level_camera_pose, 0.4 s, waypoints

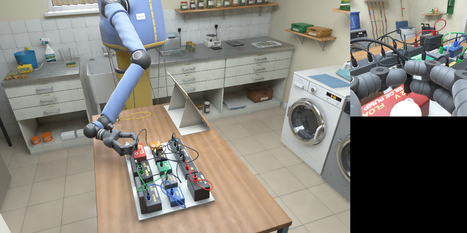R -222 759 1044, 93 16 -32, -34 12 -93, 0, tips 0 -14 160, 15 4 160, -15 13 161. Base. Camera 871, -2 50 87, 100 3 0
R444690511593516468466512407000t500500500i500500500m500500500 B500500500

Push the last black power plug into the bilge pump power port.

R444690511593516467465512407000t500512493i500492495m500489495
